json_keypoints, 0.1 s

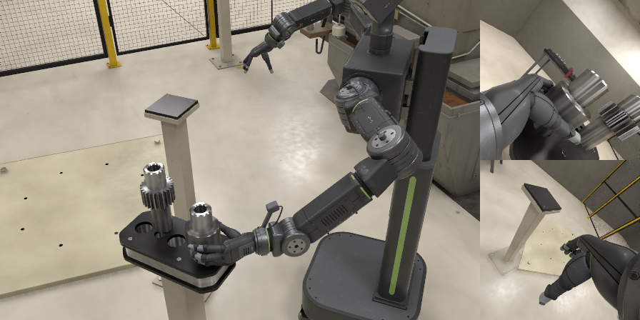R 519 -200 143, 0 0 -100, 97 26 0, 81, tips 13 -10 103, 18 89 104, 3 90 105, -11 90 102, -24 88 86. L 289 724 164, 100 -9 0, -9 -100 0, 81, tips 12 10 104, 18 -86 105, 4 -84 105, -11 -83 102, -23 -82 89. Camera -143 1445 930, 35 -75 -56, -92 -39 -4
{"right": {"points": [519.0, -200.1, 263.3, 470.5, -212.9, 143.2, 567.8, -187.1, 143.3], "thumb": [12.5, -10.4, 103.3], "index": [17.7, 89.0, 104.3], "middle": [3.3, 89.6, 105.3], "ring": [-10.5, 89.9, 102.2], "little": [-23.7, 87.8, 85.8]}, "left": {"points": [169.3, 734.1, 163.7, 284.5, 673.7, 164.0, 293.2, 773.9, 163.7], "thumb": [12.5, 9.6, 103.5], "index": [17.7, -86.0, 105.1], "middle": [3.5, -83.7, 105.0], "ring": [-10.7, -83.4, 102.0], "little": [-23.3, -82.1, 88.8]}}

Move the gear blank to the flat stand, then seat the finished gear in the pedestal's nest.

{"right": {"points": [519.0, -199.9, 263.2, 470.6, -212.7, 143.1, 567.9, -186.9, 143.3]}, "left": {"points": [169.4, 734.0, 163.6, 284.6, 673.5, 163.9, 293.3, 773.8, 163.7], "thumb": [12.5, 9.2, 103.3], "index": [17.7, -85.1, 105.6], "middle": [3.5, -82.1, 105.0], "ring": [-10.7, -78.3, 102.0], "little": [-23.3, -79.7, 89.8]}}
